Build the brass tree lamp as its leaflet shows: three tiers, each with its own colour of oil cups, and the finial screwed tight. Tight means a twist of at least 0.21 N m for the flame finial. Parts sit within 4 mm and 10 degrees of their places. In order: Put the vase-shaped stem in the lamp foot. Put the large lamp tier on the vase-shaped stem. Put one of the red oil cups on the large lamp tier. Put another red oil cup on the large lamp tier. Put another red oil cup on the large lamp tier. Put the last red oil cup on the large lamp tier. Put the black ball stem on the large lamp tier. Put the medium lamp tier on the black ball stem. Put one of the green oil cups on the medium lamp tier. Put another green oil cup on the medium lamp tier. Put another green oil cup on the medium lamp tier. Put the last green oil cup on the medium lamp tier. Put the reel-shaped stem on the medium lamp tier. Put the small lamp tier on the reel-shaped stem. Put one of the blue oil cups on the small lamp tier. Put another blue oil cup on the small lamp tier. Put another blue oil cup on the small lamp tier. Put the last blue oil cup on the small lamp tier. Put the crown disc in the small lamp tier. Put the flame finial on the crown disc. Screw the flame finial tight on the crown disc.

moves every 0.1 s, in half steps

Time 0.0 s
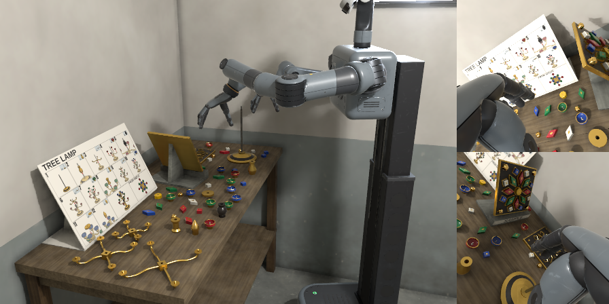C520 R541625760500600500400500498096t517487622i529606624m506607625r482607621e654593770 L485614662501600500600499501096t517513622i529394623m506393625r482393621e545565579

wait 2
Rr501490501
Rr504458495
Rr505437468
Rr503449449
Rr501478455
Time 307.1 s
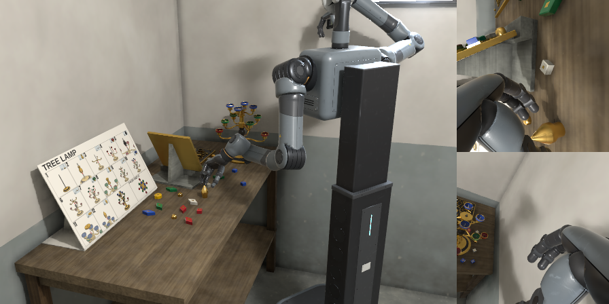C520 R616538772499600500436499577058t517510623i527584624m506584624r487540566e700548736 L474684676463580453561483422050t517487623i527421625m506420625r487460567e550629603

L482478491504500466500
L481478493505498464500
L481480493505498464500
L480482490505498464500
L479484489505498464500
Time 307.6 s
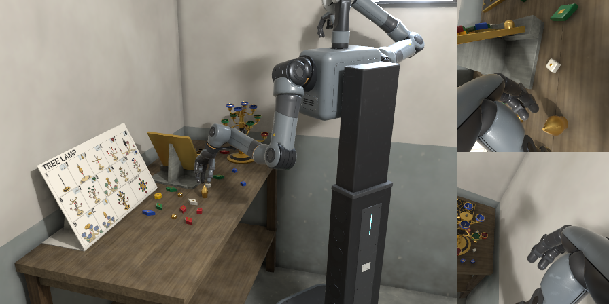C520 R616538772499600500436499577058t517510623i527584624m506584624r487540566e700549736 L470679674491589456553467422050t517487623i527421625m506420625r487460567e541629606

L480486490505498469500
L484490492503498472500
L488498494502500479500
L492502498503500486500
hold
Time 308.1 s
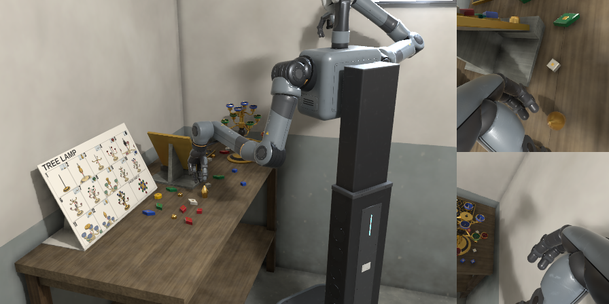C520 R616538772499600500436499577058t517510623i527584624m506584624r487540566e700549736 L467678672512590459544458421050t517487623i527421625m506420625r487460567e533628610

hold
L501500498
hold
hold
hold
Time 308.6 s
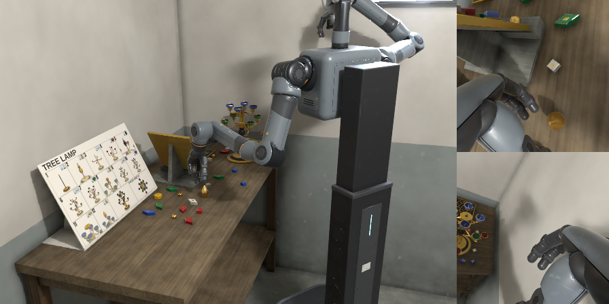C520 R616538772499600500436499577058t517510623i527584624m506584624r487540566e700548736 L467678672512590459544458421050t517487623i527421625m506420625r487460567e533628610

L504514502
L505528503
L509538505499500497500
L511542505t500497500i500503500m500503500
L509540505t500491500i499508500m500509500
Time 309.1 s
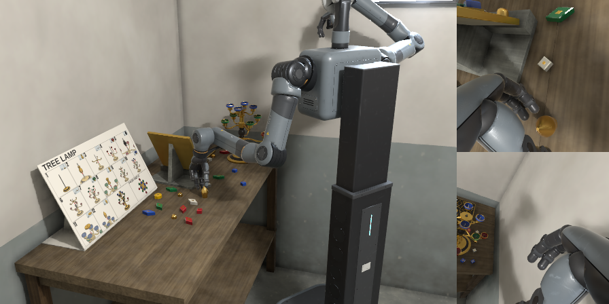C520 R616538772499600500436499577058t517510623i527584624m506584624r487540566e700548736 L469686673514590459544457421047t517485624i526422625m506422625r487460567e534629611

L507532504t500488500i499512500m500513500
L505524503t500489500i499512500m500513500
L505516503t500491500i500505500m500506500
L504508502t500502500i500501500
Lt501492498i500504499m500503498r500500499
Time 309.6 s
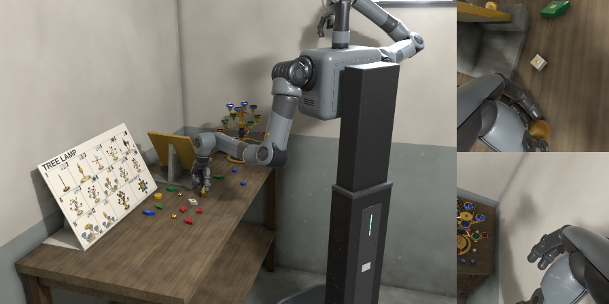C520 R616538772499600500436499577058t517510623i527584624m506584624r487540566e700548736 L470691674513590459544457421027t517477624i525433625m506434625r487460567e535629612

L501504498t502482494i499509497m500508496r500500497
Lt503474491i499512496m500511495
Lt503475492r500500497
Lt503475492i499512497m500511496r500500497
Lr500500497
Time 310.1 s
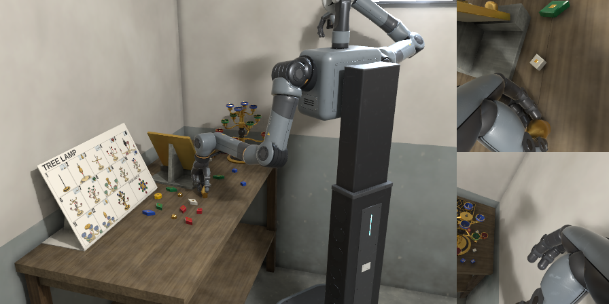C520 R616538772499600500436499577058t517510623i527584624m506584624r487540566e700548736 L470691674513590459544458421023t517474623i525434624m506435624r487460562e535629611

Lr500500497
hold
Lr500499497
L500498500
L500482500
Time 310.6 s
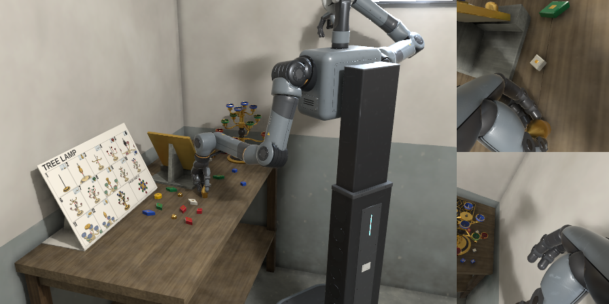C520 R616538772499600500436499577058t517510623i527584624m506584624r487540566e700548736 L470690674513590459544457421023t517474623i525434625m506435624r487459558e535630611

L501460503r500499499
L507438517
L514426534
L520418553
L522416563
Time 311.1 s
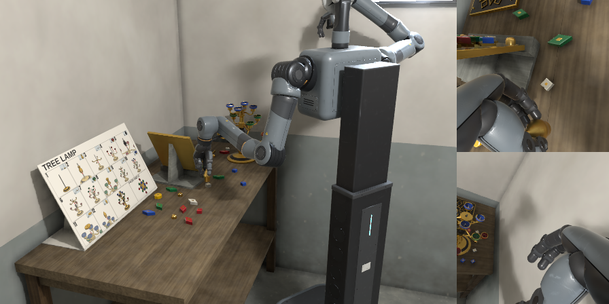C520 R616538772499600500436499577058t517510623i527584624m506584624r487540566e700548736 L473672682513590459544458421023t517473623i525434625m506435624r487458557e534630614

L525416565500498500500
L527418566
L529420566
L529420566
L532422568
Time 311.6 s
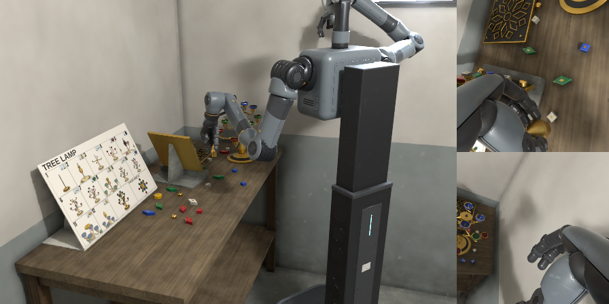C520 R616538772499600500436499577058t517510623i527584624m506584624r487540566e700548736 L481650700513590459544458421022t517473623i525434625m506435624r487458557e528630628

L534422569
L534424569e470486568
L533422571501500498500e417460534
L533422571e376432510
L534424569e378416519
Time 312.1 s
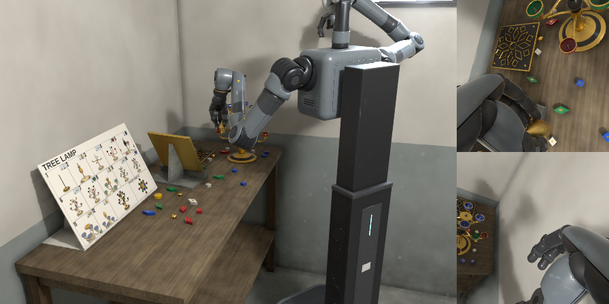C520 R616538772499600500436499577058t517510623i527584624m506584624r487540566e700548736 L491629719512590458544457421022t517473623i525434625m506435624r487458557e510621641

L535426567e405414537
L537426568e429416551
L540426572e448420561
L539426574503500499500t502477493i499513496m500512495r500499499e464422567
L538428575e479426572
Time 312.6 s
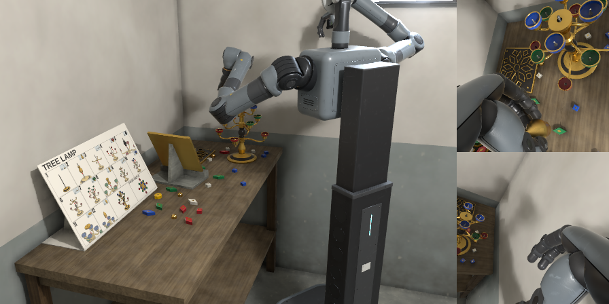C520 R616538772499600500436499577058t517510623i527584624m506584624r487540566e700548736 L501609738512590458544457421022t517473623i525434625m506435624r486457557e492598656

L538432575e490426576
L537436577e496418574
L537440582e499408567
L538450589e509406565
L535462594e522406567
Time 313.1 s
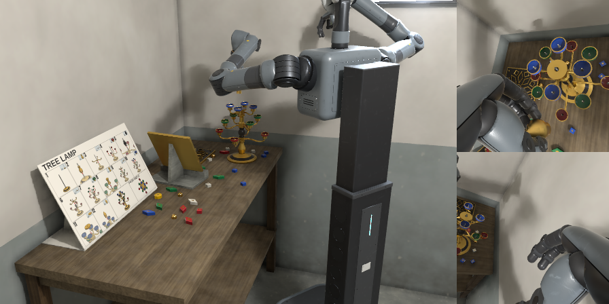C520 R616538772499600500436499577058t517510623i527584624m506584624r487540566e700548736 L511594760512590458545457422022t517473623i525434625m506435624r486457556e492575677

L528490595502500496500e532420561
L519520595e548456560
L508554585e553490554
L501576572
L497580559
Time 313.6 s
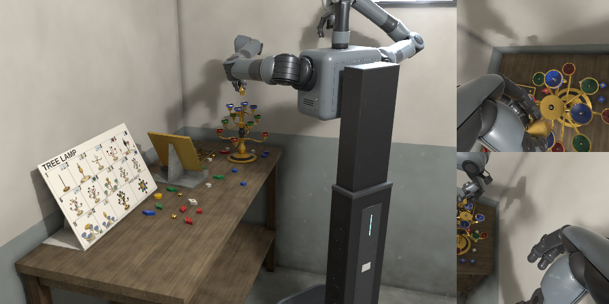C520 R616538772499600500436499577058t517510623i527584624m506584624r487540566e700548736 L515604783514590458544456422022t517473623i525434625m506435624r486457556e505564693

L496572547
L497556532
L500542518
L499524506
hold
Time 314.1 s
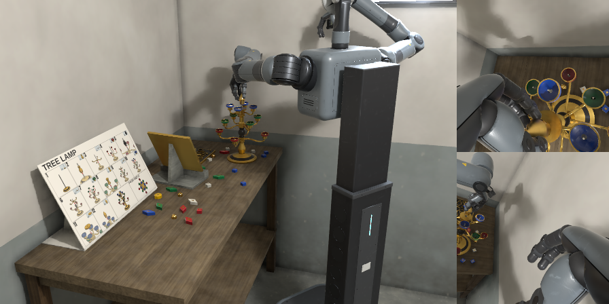C520 R616538772499600500436499577058t517510623i527584624m506584624r487540566e700548736 L514615789514590459544457421022t517473623i525434625m506435624r486457556e514567699

hold
hold
L500500500
L499504502
L496508503502500501500
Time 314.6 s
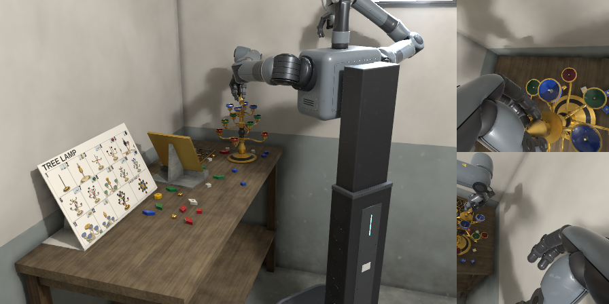C520 R616538772499600500436499577058t517510623i527584624m506584624r487540566e700548736 L514616790514590459544457421022t517473623i525434625m506435624r486457556e514567698

L495508502
L496508500
L498508499
L500508500
L502508501
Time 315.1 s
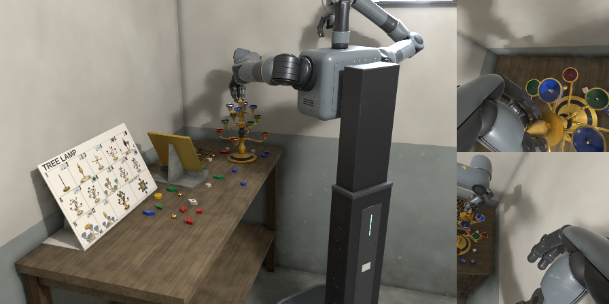C520 R616538772499600500436499577058t517510623i527584624m506584624r487540566e700548736 L513618790514590460544458421022t517473623i525434625m506435624r486457556e514568698

L500508500
L500508500
L500508500
L500510500
L500500500
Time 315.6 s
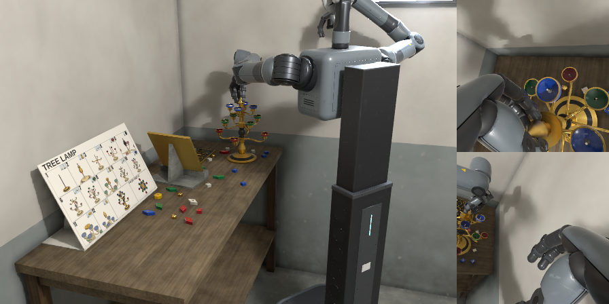C520 R616538771499600500436499577058t517510623i527584624m506584624r487540566e700548736 L513619790513591460545459421022t517475623i525436624m506436624r486457556e514569698

Lt503475492m500510497
hold
hold
hold
hold
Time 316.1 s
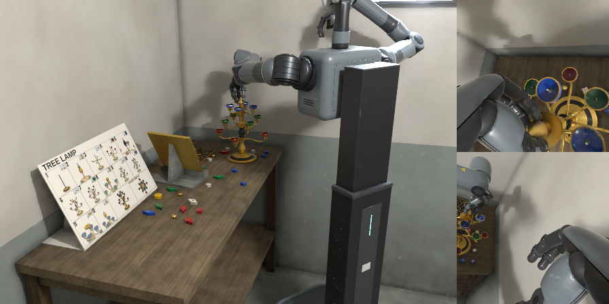C520 R616538772499600500436499577058t517510623i527584624m506584624r487540566e700549736 L513619790513591460545459421022t517475623i525436624m506436624r486457556e514569698

L504498500498550499500
L509498500498598499500t502477493i499510497m500509497
L510500498498614499500t501479494i499509497m500508497
L512498495500616500500t501480494m500507497
L509498491500616500500t501481494i499508497
